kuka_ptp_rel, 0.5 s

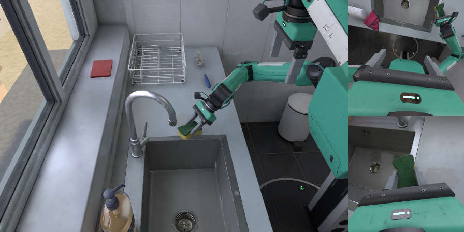R joints 49 49 -52 120 -138 72 -141, 620 -189 865, 65 25 -72, 36 -93 0, 46. L joints 141 21 -86 81 137 -115 74, 420 61 1347, 0 0 -100, 0 -100 0, 110. Torso joints 530. Camera 702 608 1708, -1 -72 -69, -100 3 -2

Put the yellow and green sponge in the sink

R: PTP_REL {A1 1.00, A2 -3.84, A3 -0.24, A4 -0.21, A5 -1.20, A6 3.00, A7 0.63}
R: GRIP(44.6)
L: PTP_REL {A1 -0.01, A2 0.04, A3 0.00, A4 0.08, A5 0.00, A6 0.04, A7 0.03}
